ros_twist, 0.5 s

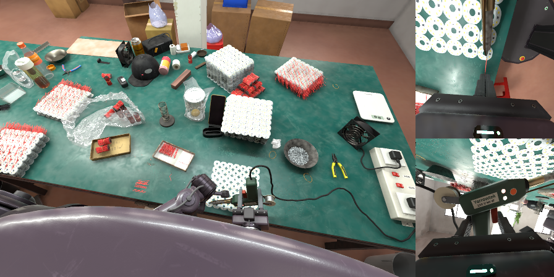R 338 -96 893, 97 5 -23, -12 95 -30, 54. L 295 98 773, -1 16 -99, -100 -9 0, 0. Base. Head 12 58. Camera 120 14 1567, 52 11 -85, 21 -98 0

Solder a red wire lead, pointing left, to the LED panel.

right_twist: {linear: {x: 0.000, y: 0.002, z: -0.001}, angular: {x: 0.00, y: 0.00, z: 0.00}}
right_gripper: {position: 0.044}
left_twist: {linear: {x: 0.000, y: 0.001, z: -0.005}, angular: {x: 0.00, y: 0.00, z: 0.01}}
left_gripper: {position: 0.000}
cmd_vel: {linear: {x: 0.000, y: 0.000}, angular: {z: 0.000}}
head: {pan: 0.00, tilt: 0.00}
